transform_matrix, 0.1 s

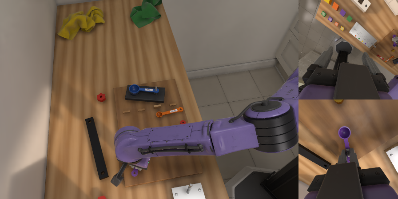R 557 -423 44, -8 -6 -100, -58 81 0, 14. L 526 -21 345, 0 0 -100, 0 -100 0, 94. Base. Camera 681 -154 848, -32 -47 -82, -81 59 -2
right matrix: -0.811 -0.580 -0.079 0.557 -0.577 0.815 -0.057 -0.423 0.097 -0.001 -0.995 0.044; gripper: 0.014
left matrix: 1.000 0.000 -0.001 0.526 0.000 -1.000 0.000 -0.021 -0.001 0.000 -1.000 0.345; gripper: 0.094
base: 0.000 0.000 0.000

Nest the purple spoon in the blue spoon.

right matrix: -0.587 -0.808 -0.048 0.517 -0.806 0.589 -0.063 -0.464 0.079 0.002 -0.997 0.064; gripper: 0.000
left matrix: 1.000 0.000 0.000 0.525 0.000 -1.000 0.000 -0.021 0.000 0.000 -1.000 0.346
